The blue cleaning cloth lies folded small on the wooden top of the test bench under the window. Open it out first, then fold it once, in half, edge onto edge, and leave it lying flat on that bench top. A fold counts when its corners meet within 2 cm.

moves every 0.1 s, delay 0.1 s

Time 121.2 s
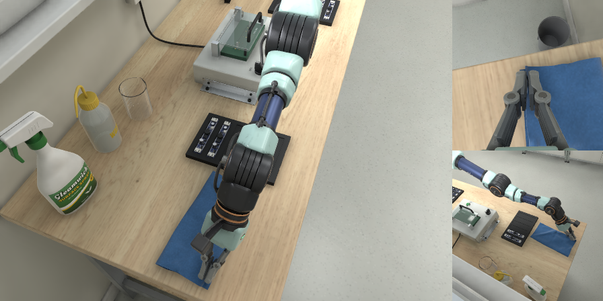C554 R489668298469580449415500552002e532608399

R501501500
R503502500
R504503500
R503503500
R501502500
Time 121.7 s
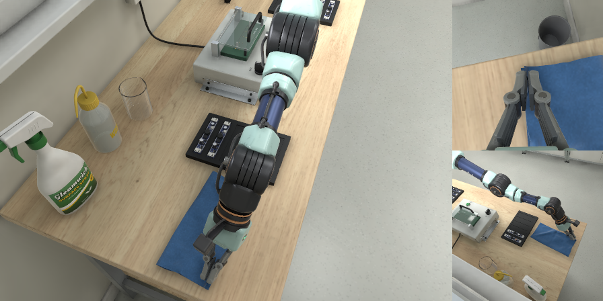C554 R490668299469580449415500552002e533609399

hold
hold
R500499500500500500516
hold
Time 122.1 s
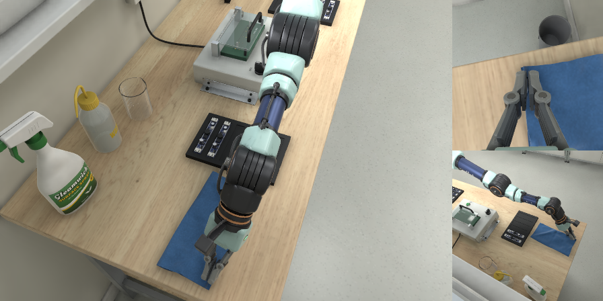C554 R490669299469580449415500552002e533609400

R500499500
R500498500
R503490505
R506482511500499500500
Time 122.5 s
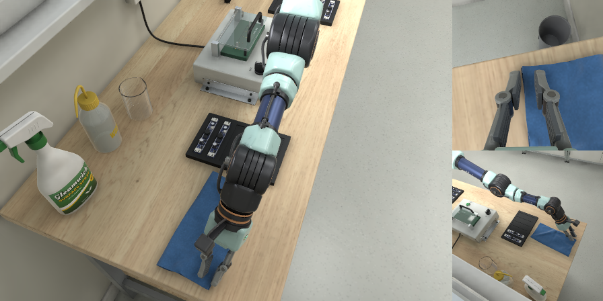C554 R491666299469580449415500552018e534612401

R509487516504494500500
R510494517508489500500
R510498518509487500504
R511500520509486499500
